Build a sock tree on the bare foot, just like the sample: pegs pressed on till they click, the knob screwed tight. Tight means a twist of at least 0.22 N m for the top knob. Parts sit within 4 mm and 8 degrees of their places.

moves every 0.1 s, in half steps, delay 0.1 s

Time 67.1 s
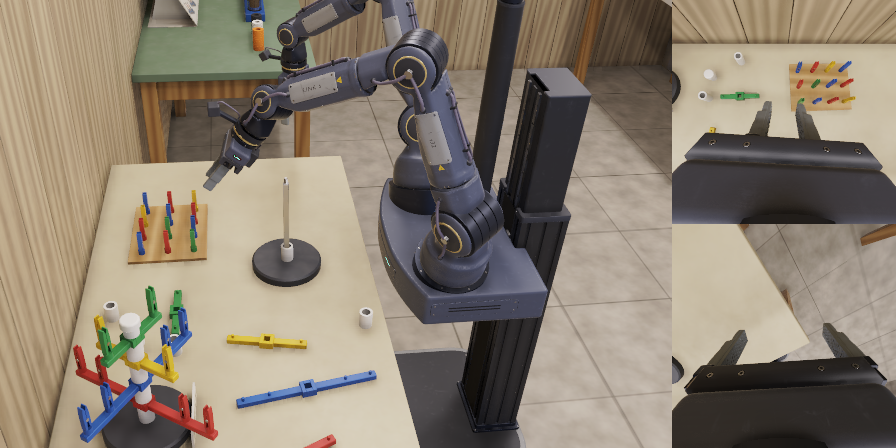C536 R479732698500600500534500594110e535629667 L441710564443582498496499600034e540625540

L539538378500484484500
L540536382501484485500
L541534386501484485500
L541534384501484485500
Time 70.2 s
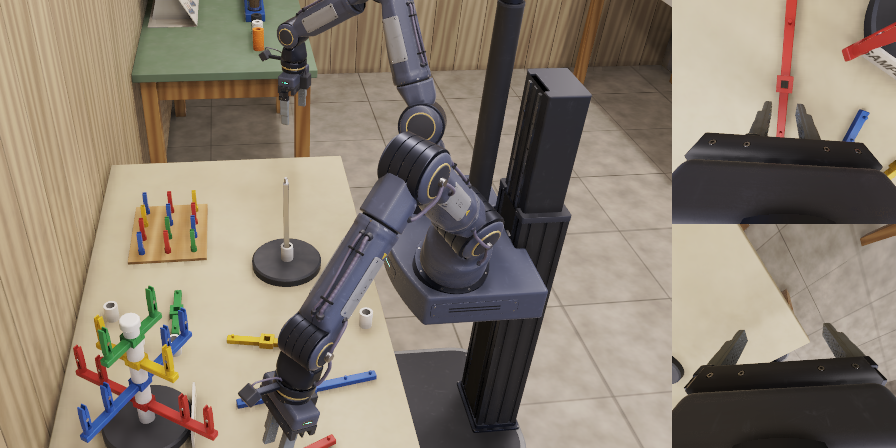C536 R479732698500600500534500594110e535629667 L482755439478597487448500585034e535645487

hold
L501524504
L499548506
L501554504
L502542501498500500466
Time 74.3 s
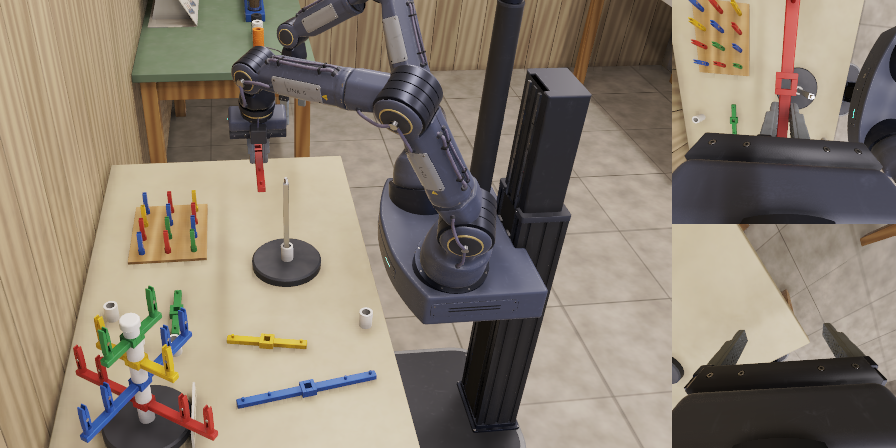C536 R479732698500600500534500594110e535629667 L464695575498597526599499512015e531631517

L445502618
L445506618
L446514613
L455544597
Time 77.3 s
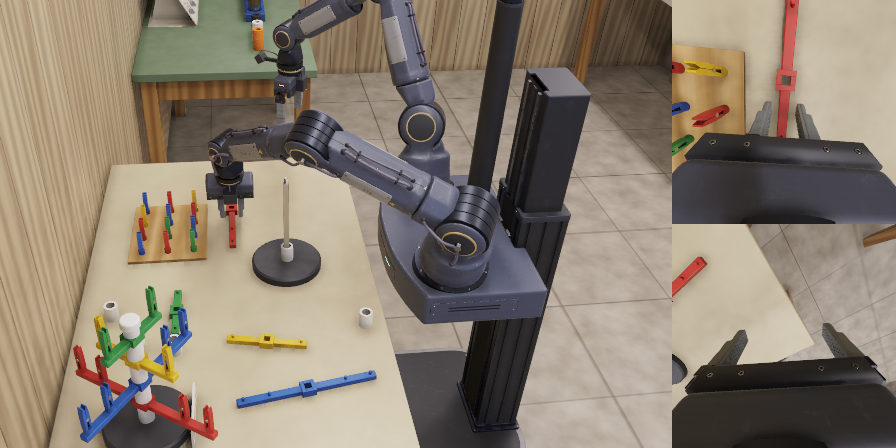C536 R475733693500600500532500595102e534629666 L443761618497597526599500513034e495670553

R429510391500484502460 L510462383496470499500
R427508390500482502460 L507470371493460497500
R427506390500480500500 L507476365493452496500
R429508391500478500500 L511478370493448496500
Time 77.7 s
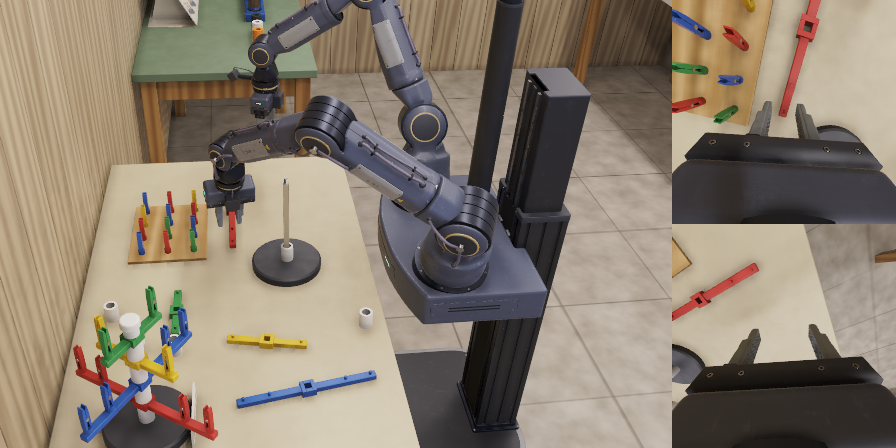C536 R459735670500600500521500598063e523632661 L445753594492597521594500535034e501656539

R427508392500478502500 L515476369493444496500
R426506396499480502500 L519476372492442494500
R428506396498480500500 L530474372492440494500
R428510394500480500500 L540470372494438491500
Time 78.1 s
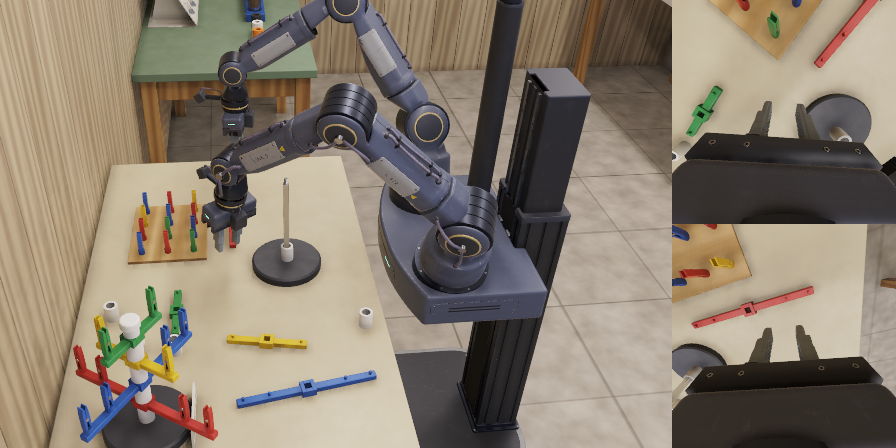C536 R443737646500600500505500600033e510637652 L447748566488599512571499570034e511645528

R431512397500482502500 L555470376494438491500
R435516404499484502500 L567472384494438491500
R446518420499490502500 L577474398496442491500
R458520434500494502500 L582474403498444490500
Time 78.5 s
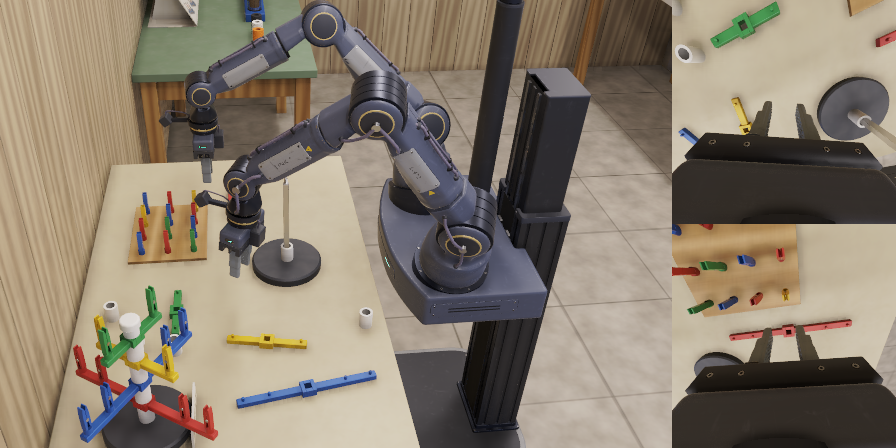C536 R427740624500600500491500600033e496648640 L459742539491600503531500595034e524635521

R477526462500496500500 L586472402500448490500
R493528487 L586472402500452492500
R500518500 L580476410499460494500
L571480418499468494500
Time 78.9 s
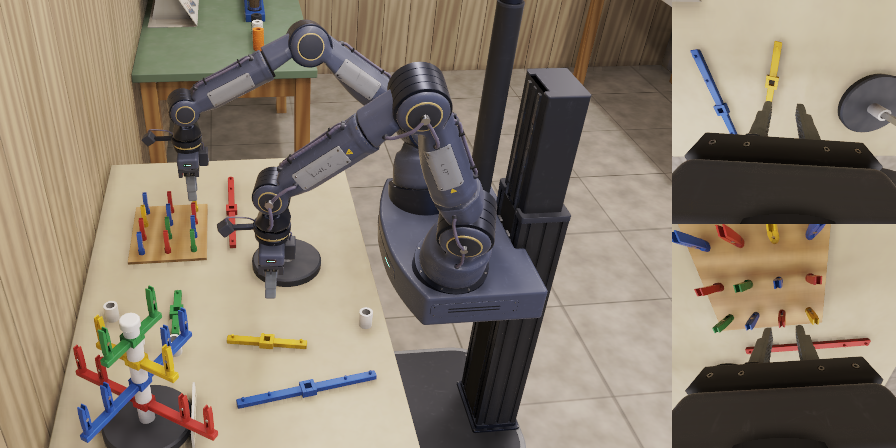C536 R421746614501600500487500599033e490655634 L477736517496600501491499600034e540628514

L551486439501480494500
L532492462501490496500
L516494482
L505496497498500500500
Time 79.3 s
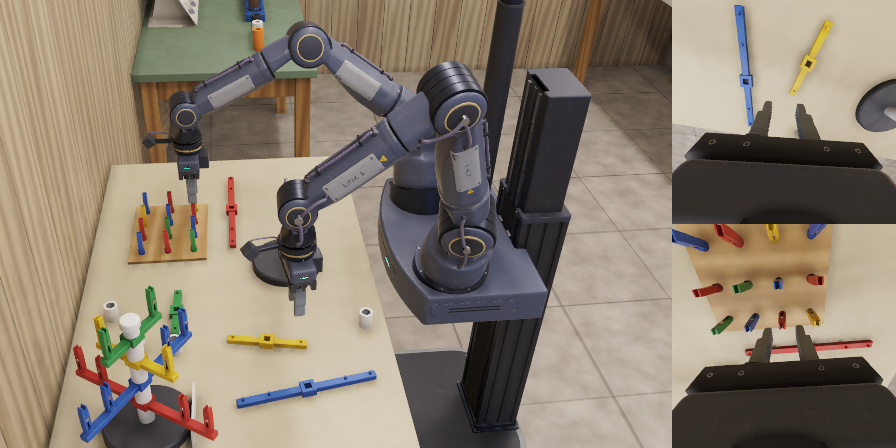C536 R421747614500600500487500599033e490656634 L489733502500600501473499596034e551626509

hold
hold
R501530496500502502500
R503558493
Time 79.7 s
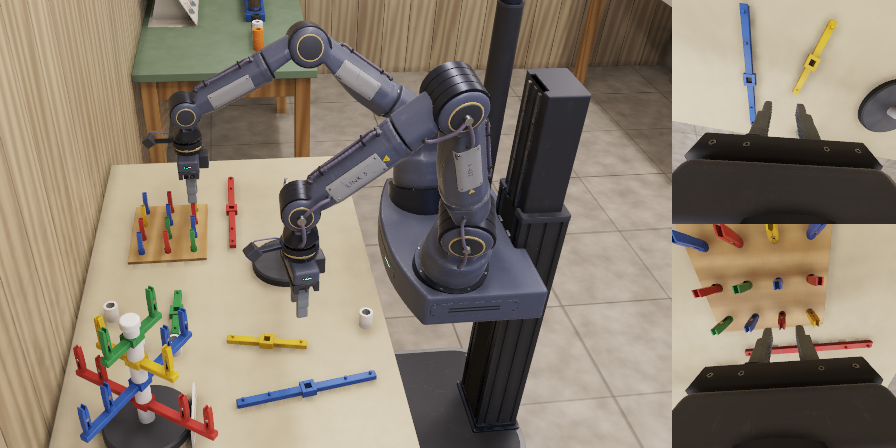C536 R421748614500600500488500599033e489656633 L490733502500600500473500596034e551626509

R503562497500502500500
R502550500500502500467
R502528501
hold
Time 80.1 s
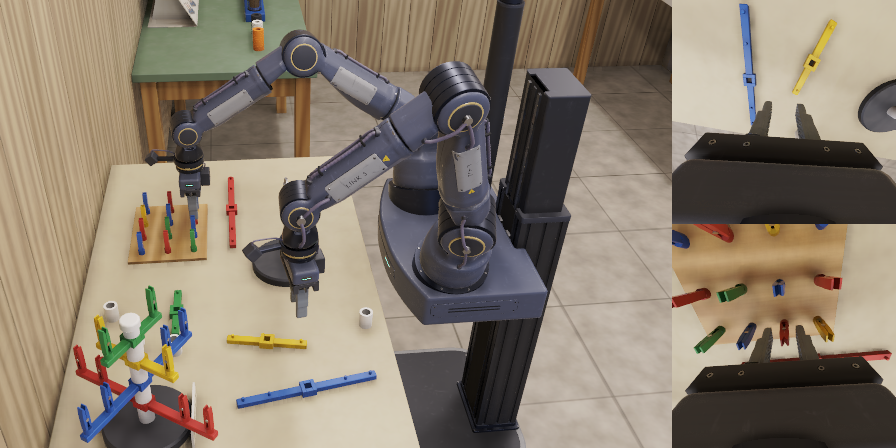C536 R421759613500600500489500599033e486661632 L489733502500600500473500596034e551626509

R502500500
hold
hold
hold
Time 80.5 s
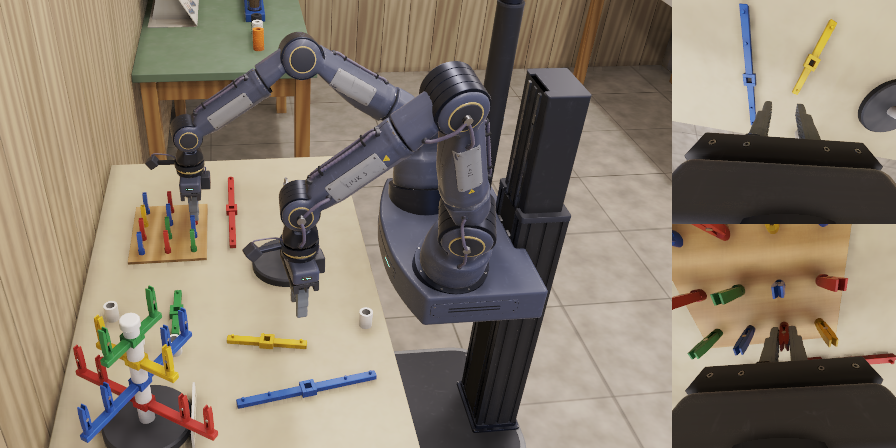C536 R421761613500600500489500599012e486662632 L489733502500600500473500596034e551626509

hold
hold
R502476501
R510458498
R545456471
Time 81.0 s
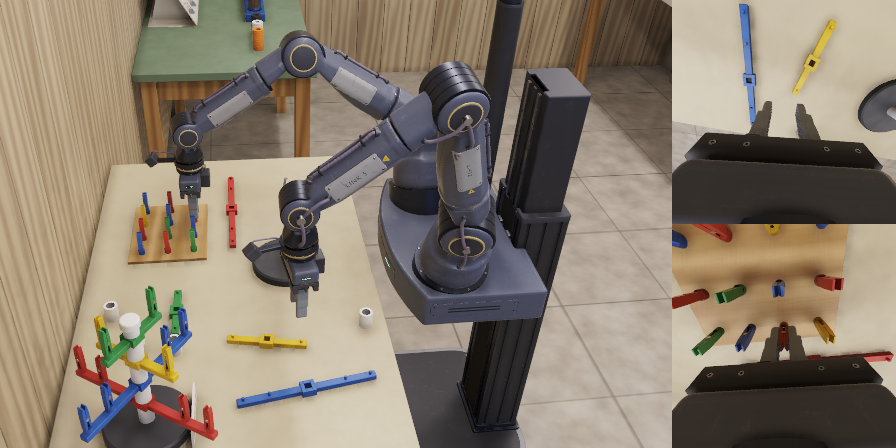C536 R421758613500600500489500599012e486661632 L489733502500600500473500596034e551626509

R579468444500498500500
R591474434
R586480439
R568494449500498498500
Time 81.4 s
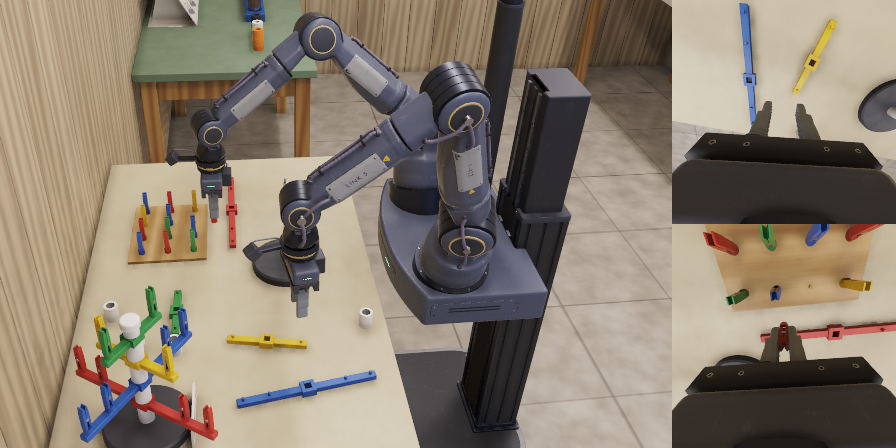C536 R437751601499600500488500599012e495649629 L490733502500600500473500596034e551626509

R551508461
R528522479
R509526494
R500518500498500500500
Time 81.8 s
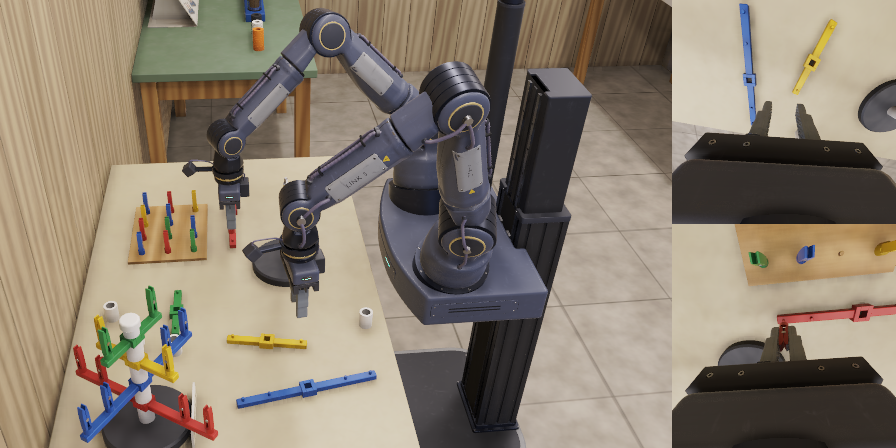C536 R446754594500600500487500599012e499645625 L489733502500600500473500596034e551626509

hold
R502498501
hold
hold
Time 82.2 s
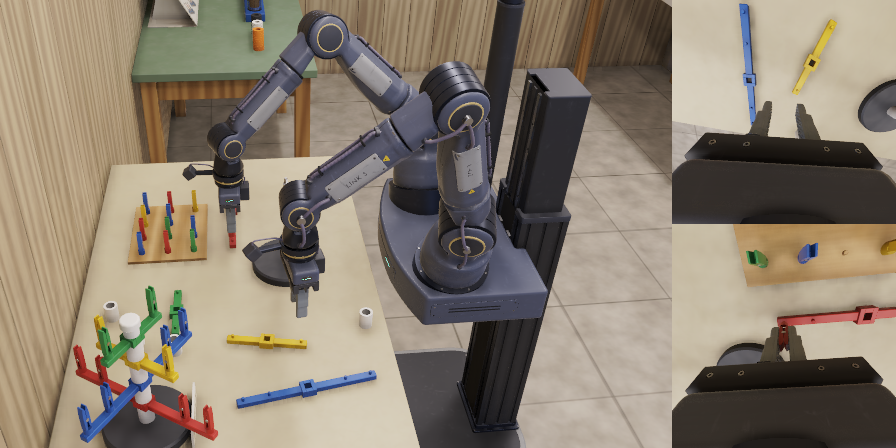C536 R446755594500600499487501599012e498646625 L489733502500600500473500596034e551626509

R504506501
R507514503500500502500
R507518503
R504518501
R502516500
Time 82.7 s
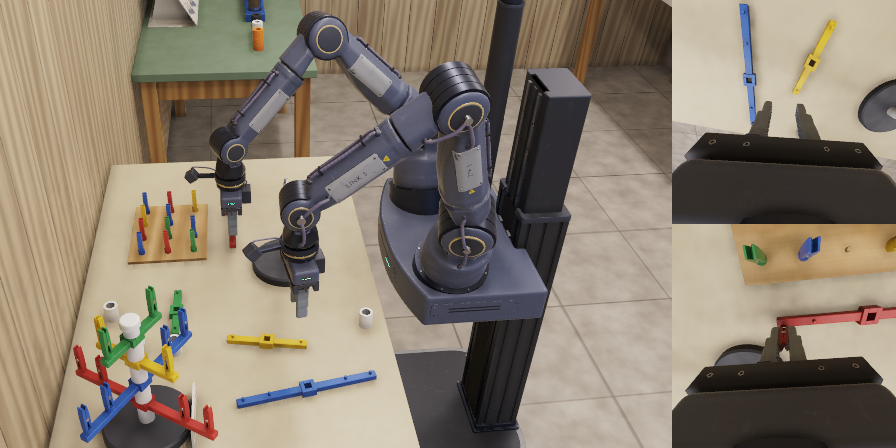C536 R447758594499600500487500599012e498647624 L489733502500600500473500596034e551626509

R502514500
hold
hold
R502506501
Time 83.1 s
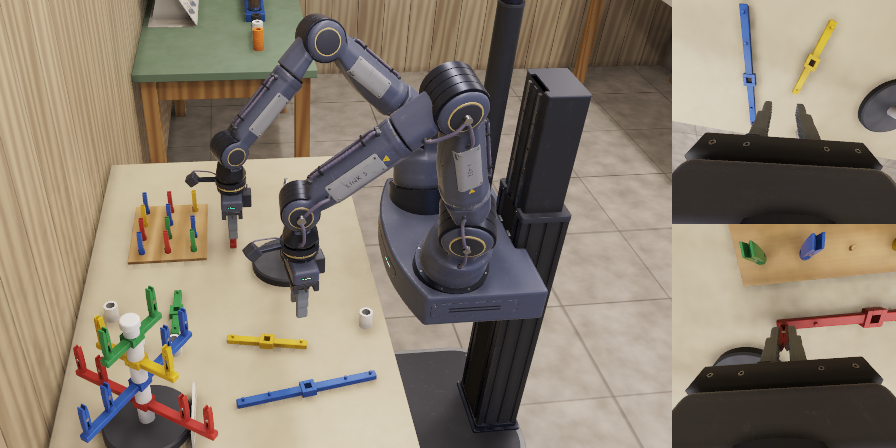C536 R447760594499600500487500599012e497648623 L489733502500600500473500596034e551626509

hold
R502506501500500500521
R502504500
R502502500
hold
R502494501
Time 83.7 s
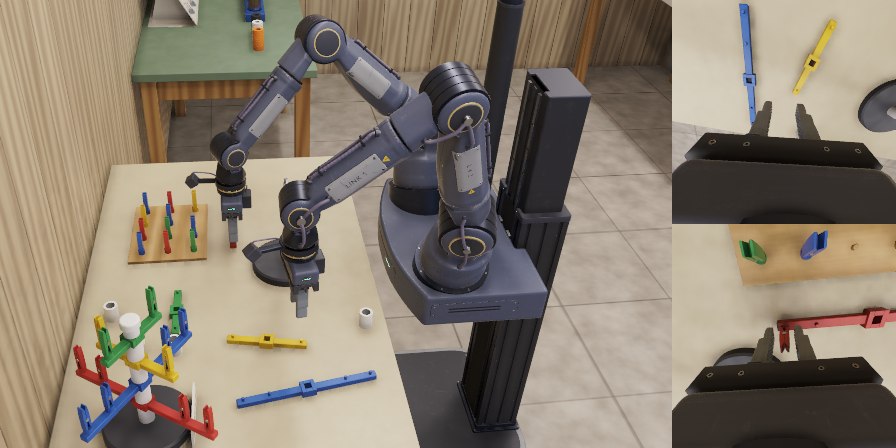C536 R447761594499600500487500599033e497648623 L489733502500600500473500596034e551626509

hold
R502492501
R500474502
R500454502
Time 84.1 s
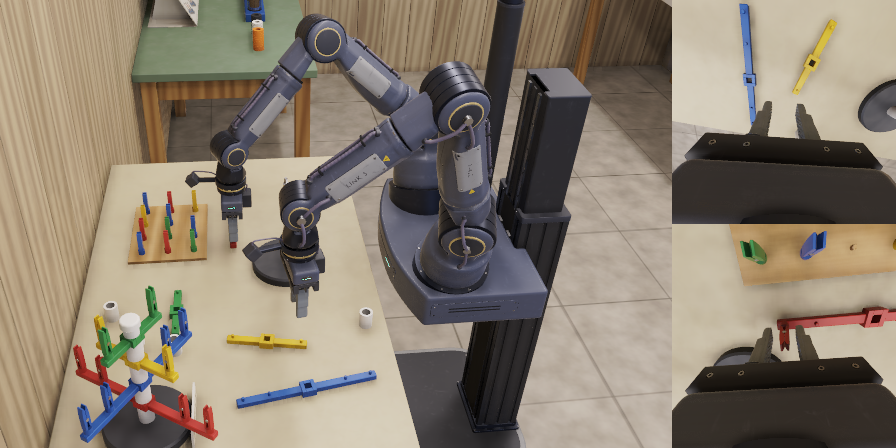C536 R447760594499600500487500599033e497647623 L489733502500600500473500596034e551626509

R499432502
R490424509
R453446536
R412472564
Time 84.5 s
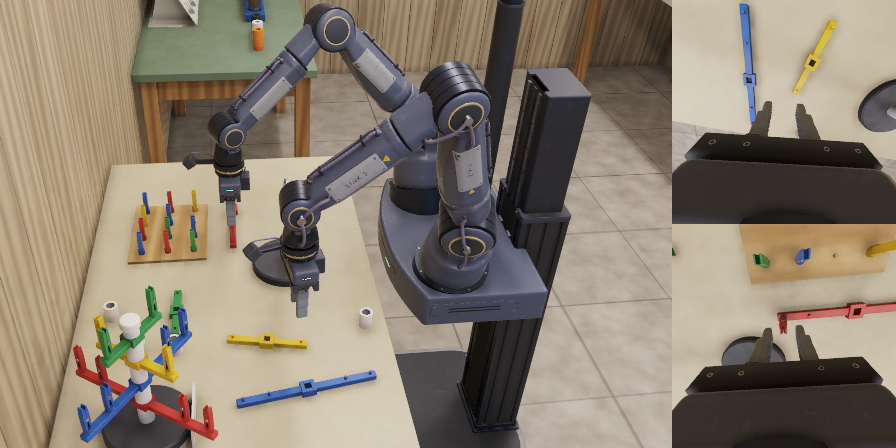C536 R446747595499600500487500599033e502642627 L489733502500600500473500596034e551626509

R397488577500500498500
R400492575
R399492577
R404492574
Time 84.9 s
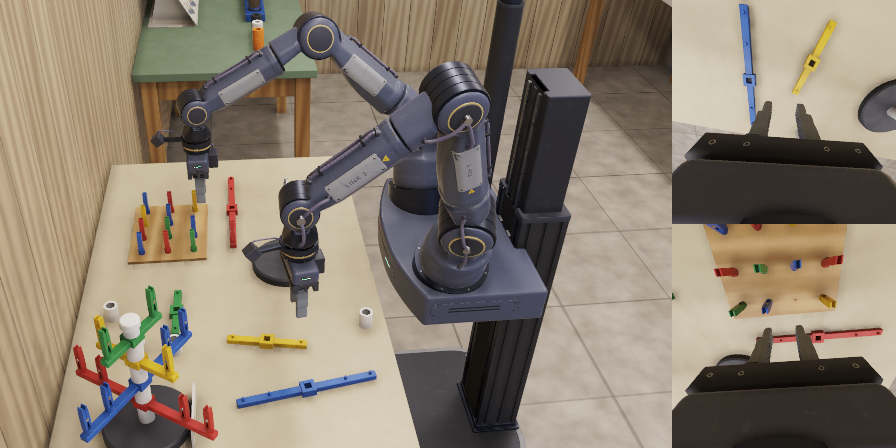C536 R422742612500600499487500599033e490655633 L489733502500600500473500596034e551626509

R417500565
R436512552
R466524531
R488528511
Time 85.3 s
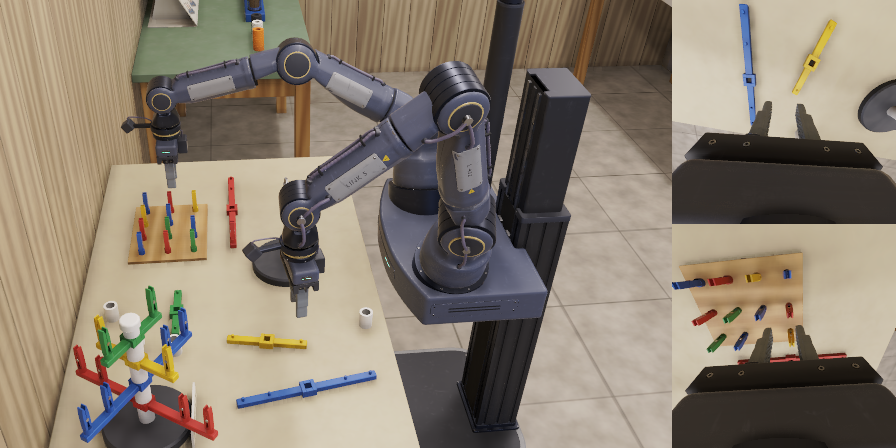C536 R406743624500600500487500599033e482668635 L489733502500600500473500596034e551626509

R499516502
hold
R502498500
hold
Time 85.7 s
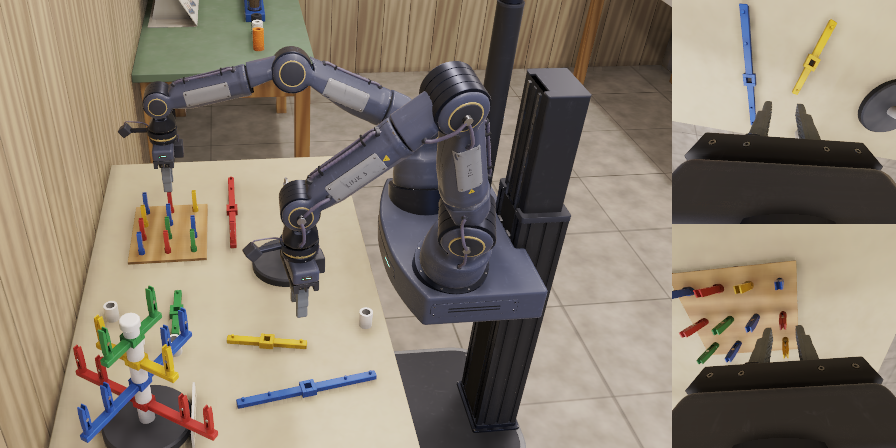C536 R404747626500600500487500599033e481671636 L489733502500600500473500596034e551626509

hold
hold
R503530497
R503558495
R501562498
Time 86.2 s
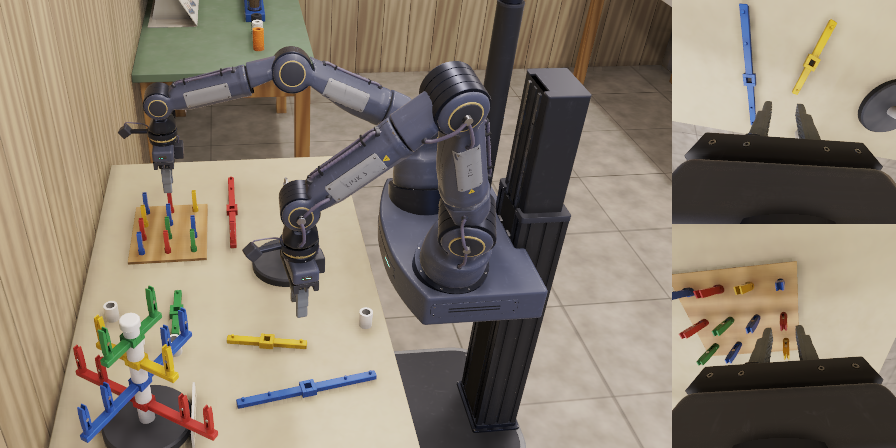C536 R404749625499600500487500599033e481672635 L489733502500600500473500596034e551626509

R500552500500500500467
R502528501
R502510501
hold
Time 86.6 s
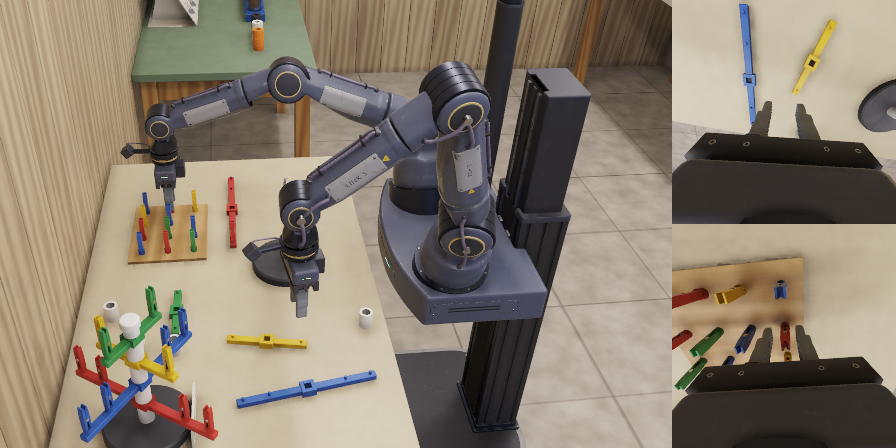C536 R404761625500600500487500599033e479678635 L489733502500600500473500596034e551626509

hold
hold
hold
R502470500
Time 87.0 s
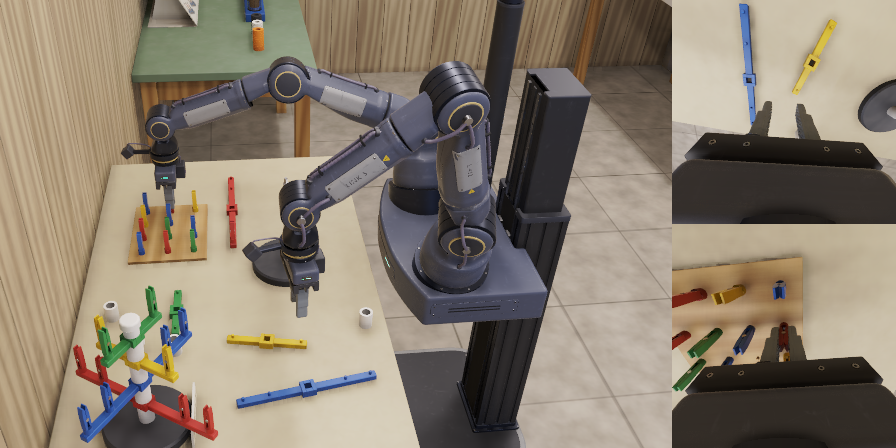C536 R404761625500600500487500599012e479678635 L489733502500600500473500596034e551626509

R508442498
R540424485
R579422467
R605440455
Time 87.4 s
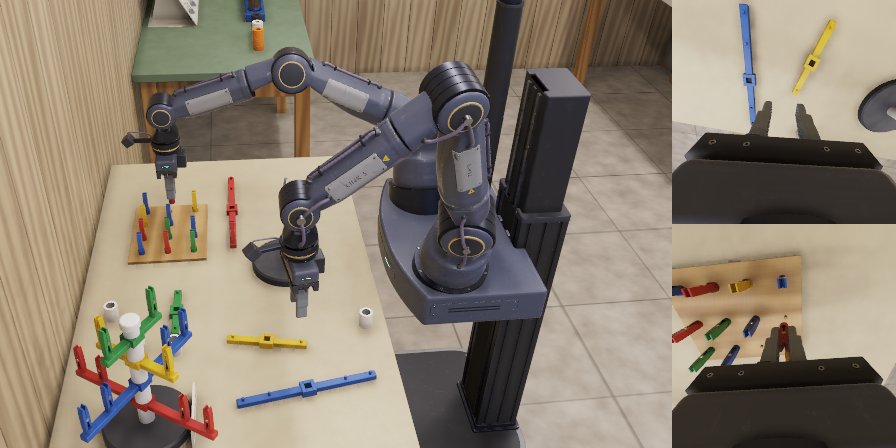C536 R410748622499600500487500599012e486661635 L489733502500600500473500596034e551626509

R616472450
R615498448
R609516450
R584536464
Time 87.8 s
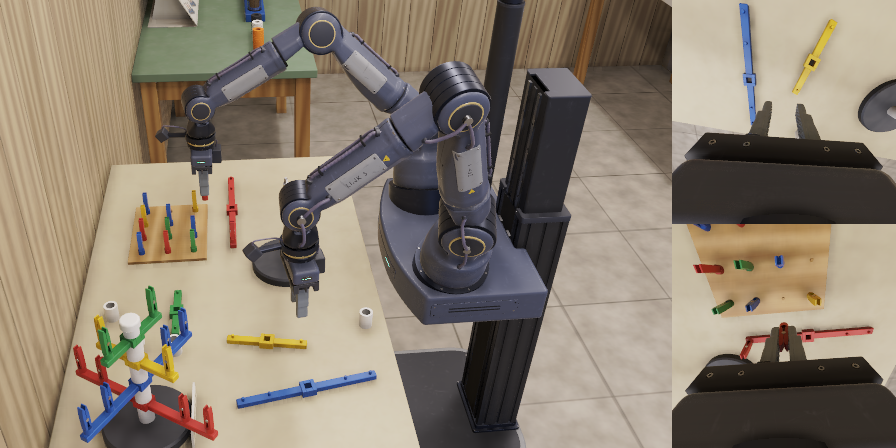C536 R432743612499600500487500599012e497646635 L489733502500600500473500596034e551626509

R556546477500500498500
R528542489
R514534497
R504520501
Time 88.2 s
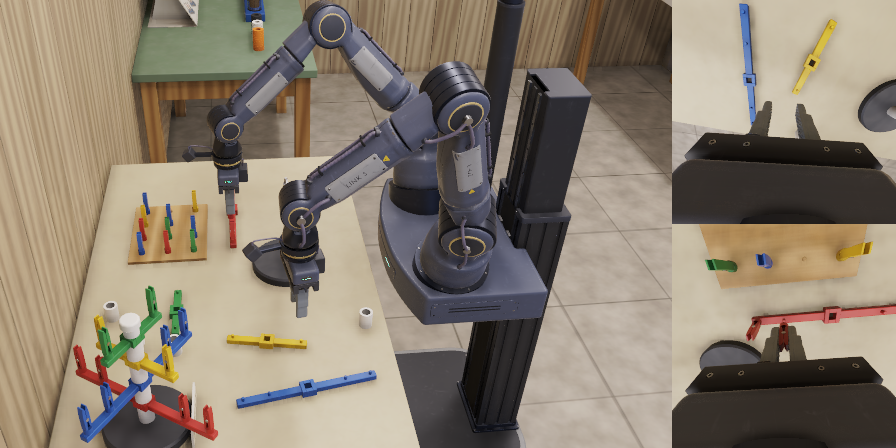C536 R445752606500600500487500599012e500643632 L489733502500600500473500596034e551626509

R500508502
hold
hold
hold
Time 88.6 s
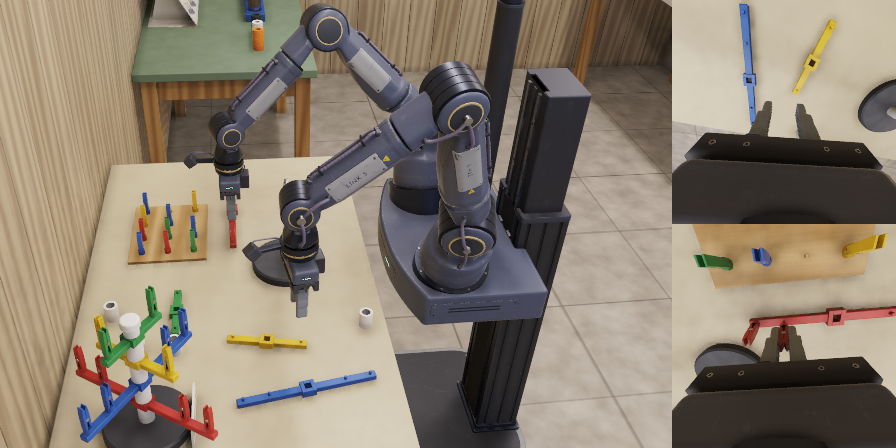C536 R445755607500600500487500599012e499645632 L489733502500600500473500596034e551626509

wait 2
R504506501499500502500
R504514501499500504500
R502518501
R502520500
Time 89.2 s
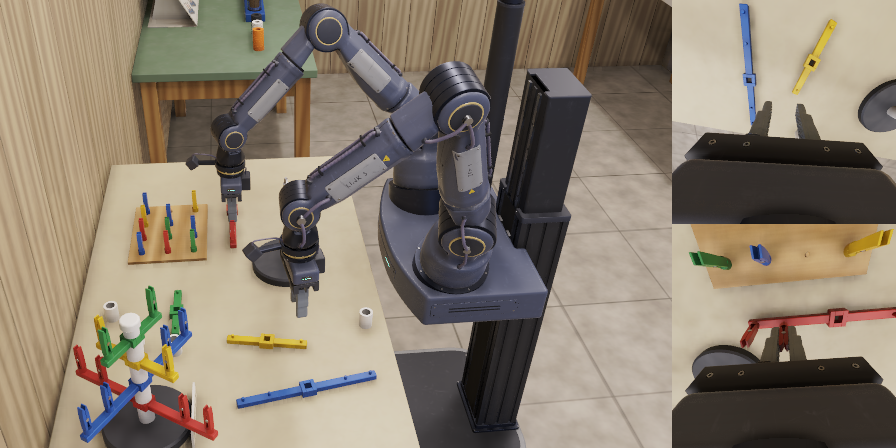C536 R445757607498600499487500599012e499645632 L489733502500600500473500596034e551626509

R502518500
R502516501
hold
hold
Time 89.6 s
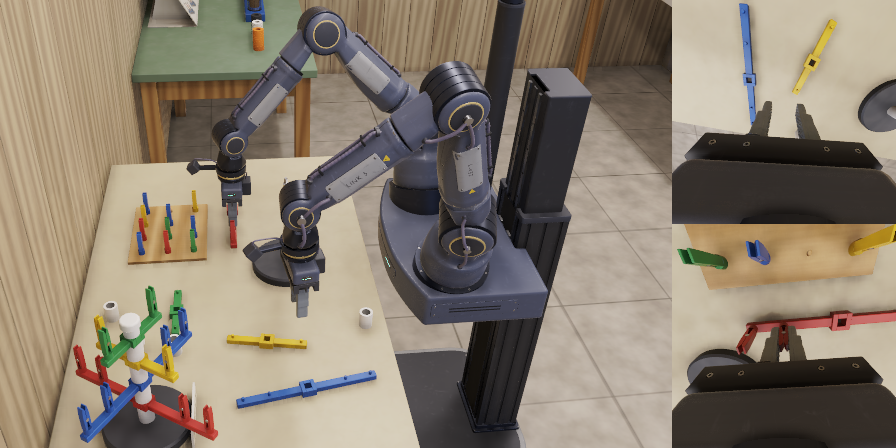C536 R445760607498600499487500599012e497646631 L489733502500600500473500596034e551626509

hold
R502506501500500500521
R502504500
hold
R502502501
R502500501
R500492500
R502472500
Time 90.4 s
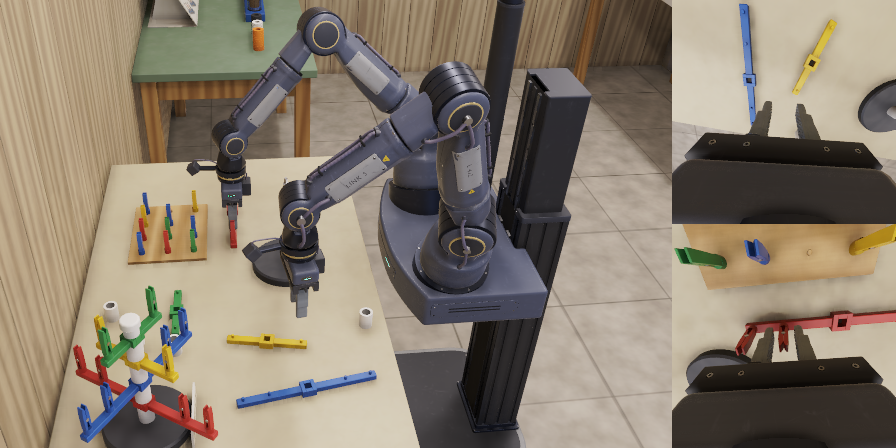C536 R445760607498600500487500599033e497646631 L489733502500600500473500596034e551626509

R504450499
R500432500
R486426495
R439448467500500508500
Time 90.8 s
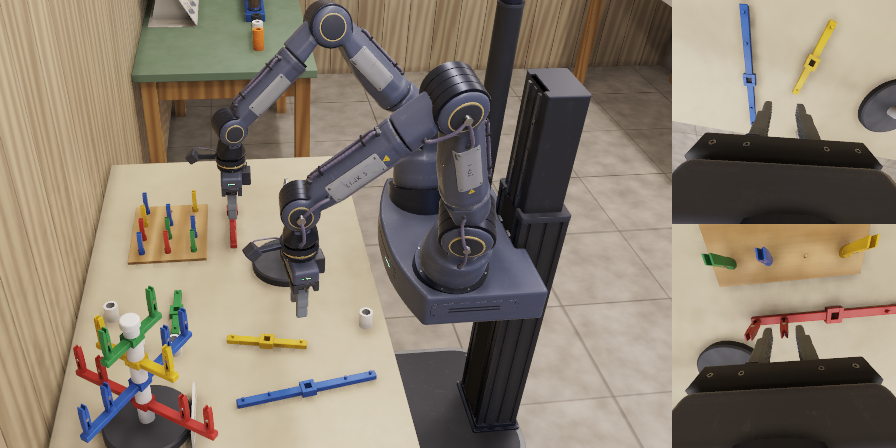C536 R445748606498600499487500599033e503641633 L489733502500600500473500596034e551626509

R393470439497500515500
R381486429498500519500
R384490433497500521500
R400496443498500517500
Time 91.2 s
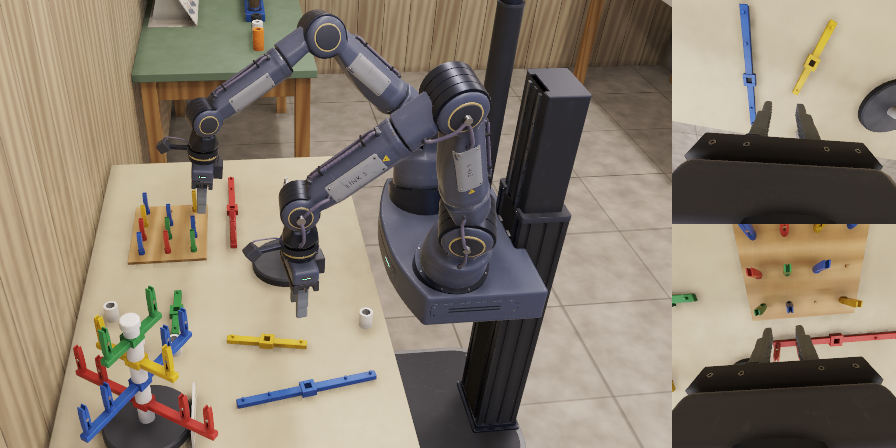C536 R426742595489599498487500599033e496648625 L489733502500600500473500596034e551626509

R422506455499502513500
R455522474
R484530491499500504500
R498522499
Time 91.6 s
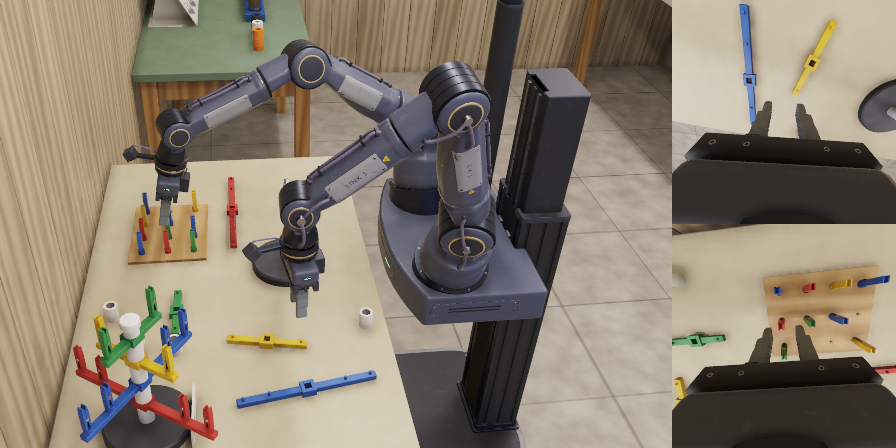C536 R409744585480598498488500599033e488661617 L489733502500600500473500596034e551626509

hold
hold
R500498502
hold
hold
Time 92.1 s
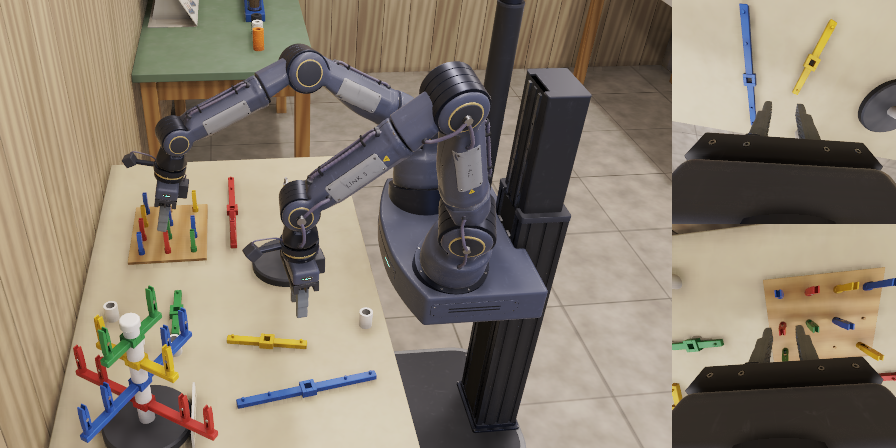C536 R408747585479598497488500599033e488662617 L489733502500600500473500596034e551626509

hold
R504530499
R503558497
R503564497
R503550497500500500467
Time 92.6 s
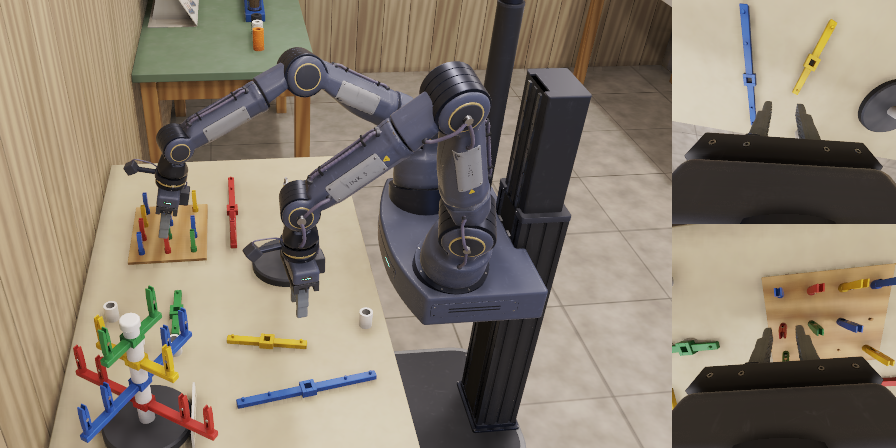C536 R408753584479598497488500599033e486665616 L489733502500600500473500596034e551626509

R504528499
R502510501
hold
hold
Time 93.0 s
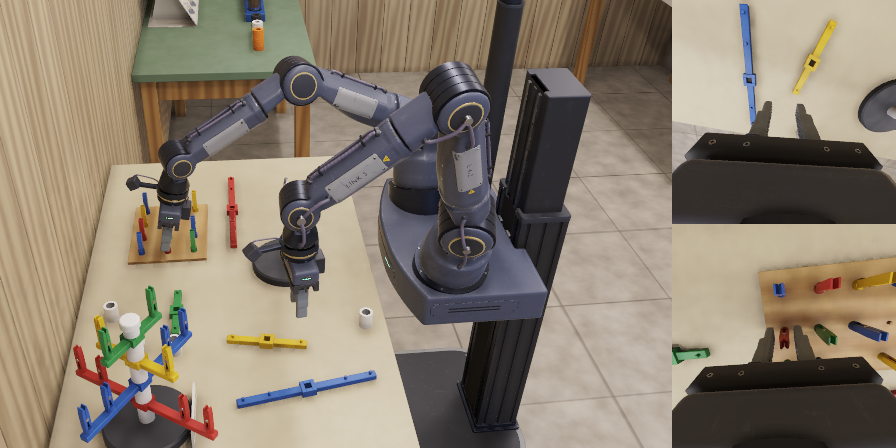C536 R409761584480598497488500599020e485669615 L489733502500600500473500596034e551626509

hold
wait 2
R503496503
hold
hold
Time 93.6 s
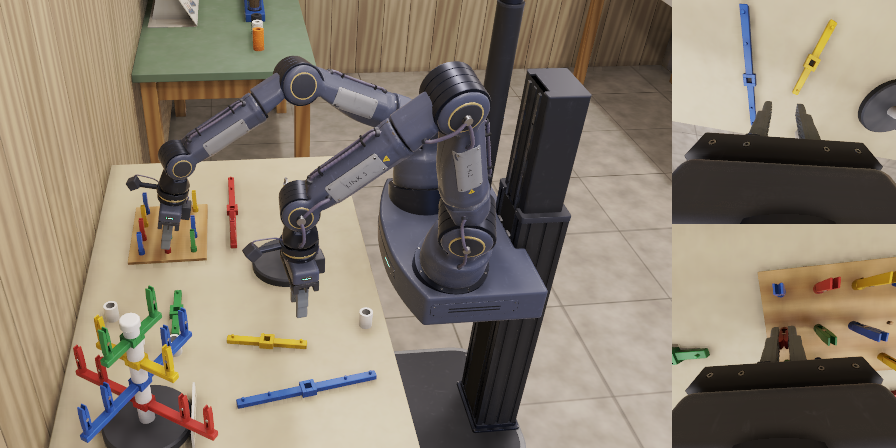C536 R409760584479598497488500599012e485668615 L489733502500600500473500596034e551626509

hold
R500474502
R504444507
R514422536
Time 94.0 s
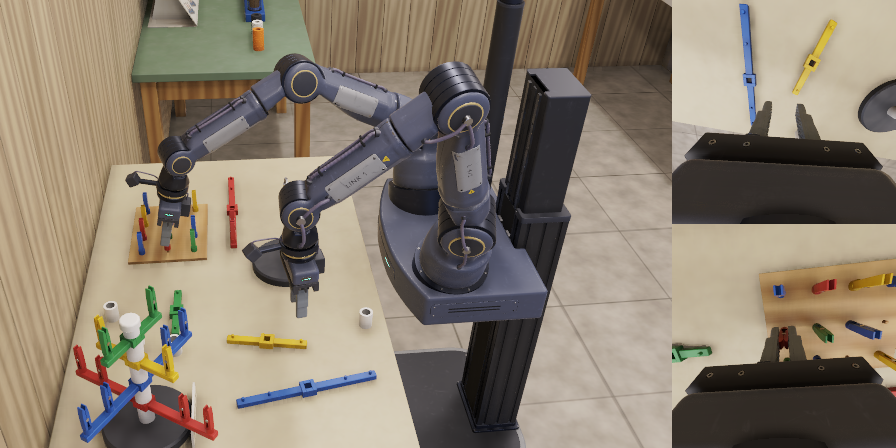C536 R408757584479598497488500599012e485667615 L489733502500600500473500596034e551626509

R526412566
R533414587
R539426596
R541448603
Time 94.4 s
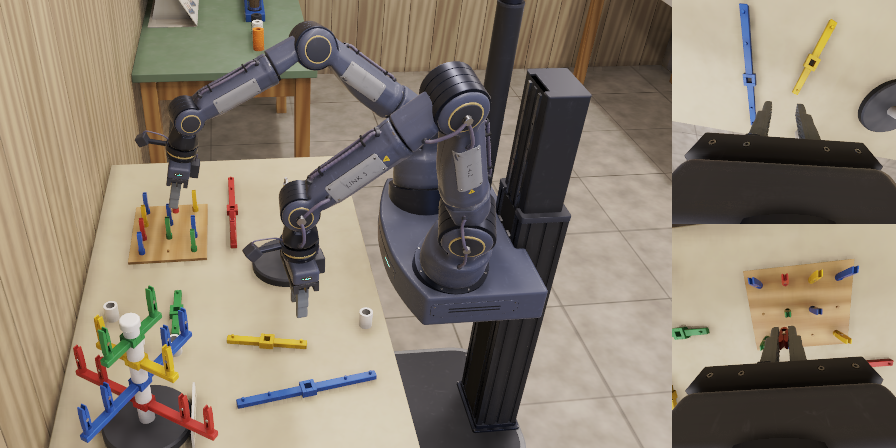C536 R415737602479598497488500599012e495649629 L489733502500600500473500596034e551626509

R542466611
R544482619
R544494619
R545500621
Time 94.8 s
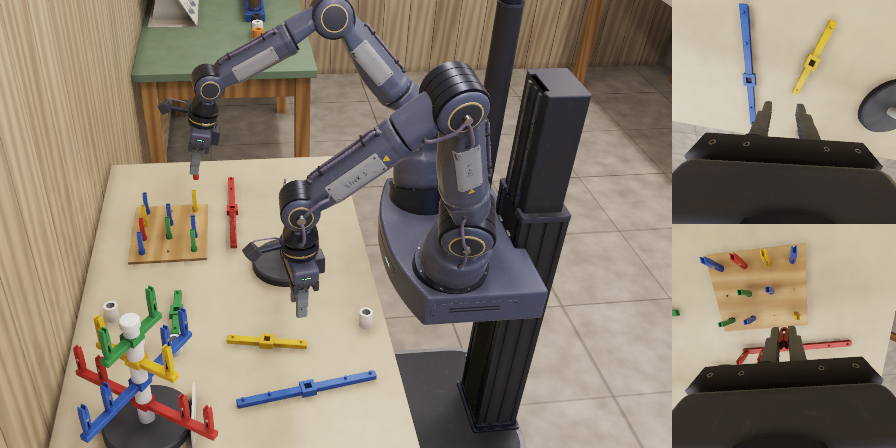C536 R423732624479598497487500599012e503641640 L489733502500600500473500596034e551626509

R544508619
R544524617
R540540608
R533550589
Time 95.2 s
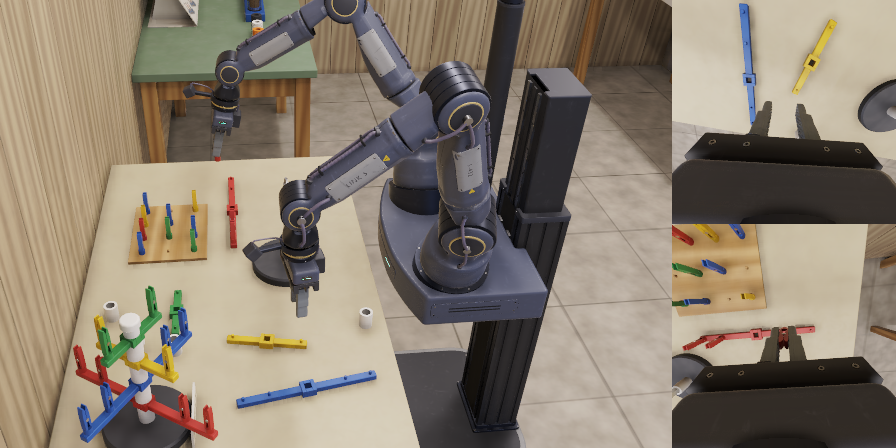C536 R432736650479598497487500599012e511637654 L489733502500600500473500596034e551626509

R527554574
R519554545
R509552522
R504546507
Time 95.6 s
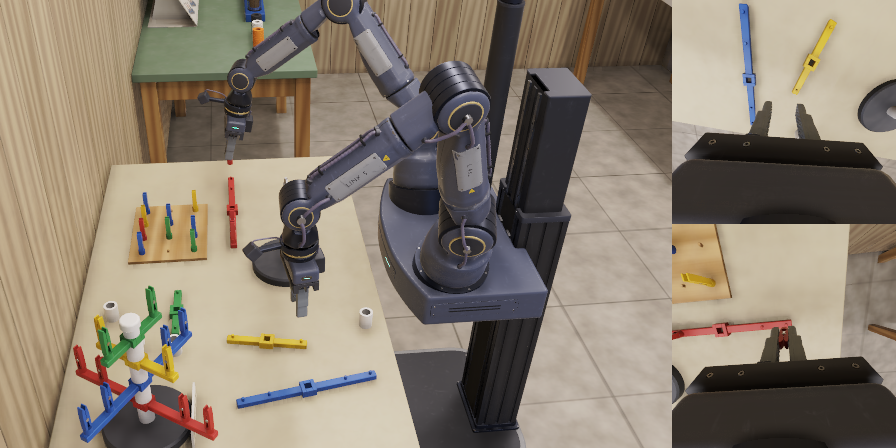C536 R437748663480598497488500599012e510640662 L489733503500600500473500596034e551626509

R502536501
R502518500
hold
R502498500
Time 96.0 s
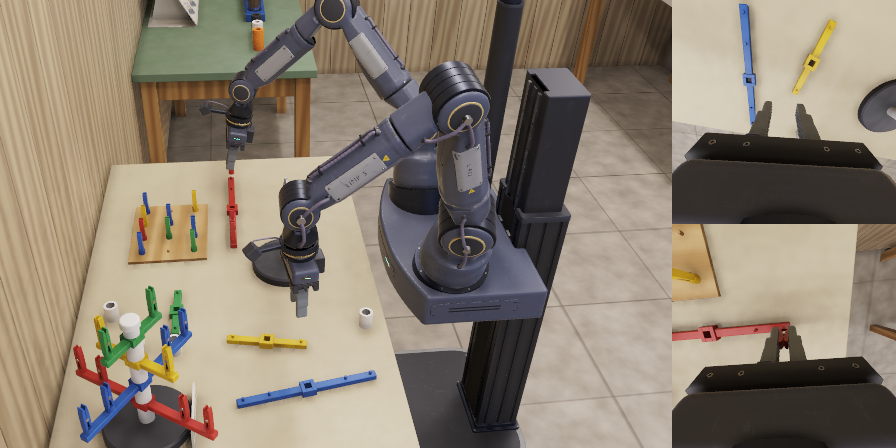C536 R437755664480598497488500599012e506644662 L489733502500600500473500596034e551626509

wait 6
R500506498499498504500
R499514496499496506500
R501518496
R503516497
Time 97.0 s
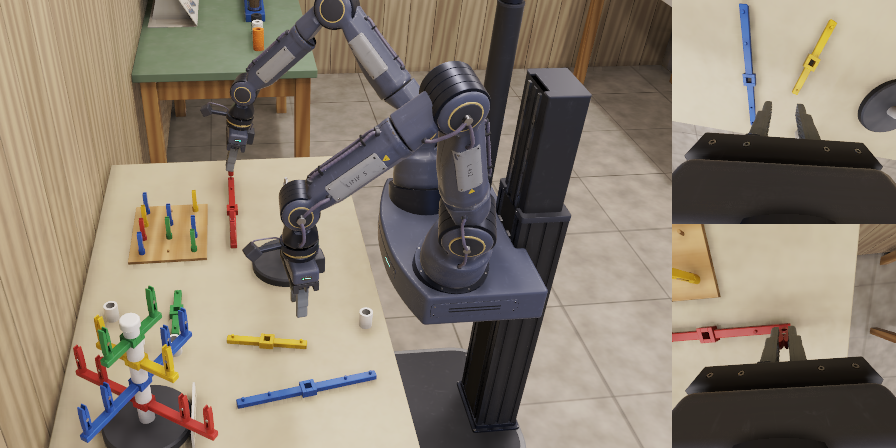C536 R437757663477597497486500599012e505645663 L489733503500600500473500596034e551626509

R504512499
R504514499
hold
hold
